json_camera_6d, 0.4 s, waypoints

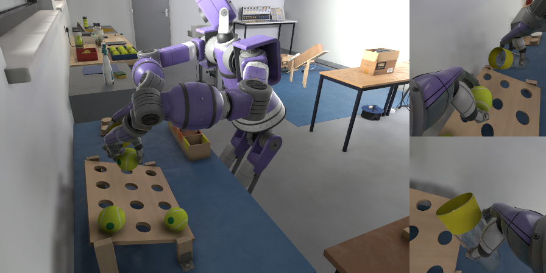R -283 10 1011, 1 95 31, -100 2 -5, 67, tips 16 6 125, 24 88 126, 6 88 125, -10 43 56. L -221 60 808, 2 79 61, 95 18 -26, 58, tips 16 -9 124, 24 -82 126, 6 -82 125, -10 -42 57. Base. Camera 668, 0 -89 -46
{"right": {"position": [-0.283, 0.010, 1.011], "rotation": [0.051, 0.314, -0.948, -0.999, 0.024, -0.046], "gripper": 0.067, "thumb": [0.016, 0.006, 0.125], "index": [0.024, 0.088, 0.126], "middle": [0.006, 0.088, 0.125], "ring": [-0.010, 0.043, 0.056]}, "left": {"position": [-0.221, 0.060, 0.808], "rotation": [0.314, -0.582, 0.750, 0.949, 0.178, -0.260], "gripper": 0.058, "thumb": [0.016, -0.009, 0.124], "index": [0.024, -0.082, 0.126], "middle": [0.006, -0.082, 0.125], "ring": [-0.010, -0.042, 0.057]}, "base": [0.000, 0.000, 0.000]}

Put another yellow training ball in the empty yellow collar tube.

{"right": {"position": [-0.283, 0.010, 1.011], "rotation": [0.051, 0.314, -0.948, -0.999, 0.024, -0.046], "gripper": 0.053, "thumb": [0.017, 0.040, 0.120], "index": [0.023, 0.071, 0.125], "middle": [0.006, 0.072, 0.122], "ring": [-0.010, 0.042, 0.056]}, "left": {"position": [-0.252, 0.008, 0.828], "rotation": [0.100, -0.743, 0.662, 0.995, 0.076, -0.065], "gripper": 0.042, "thumb": [0.017, -0.026, 0.123], "index": [0.023, -0.073, 0.124], "middle": [0.006, -0.074, 0.124], "ring": [-0.010, -0.043, 0.056]}, "base": [0.000, 0.000, 0.000]}
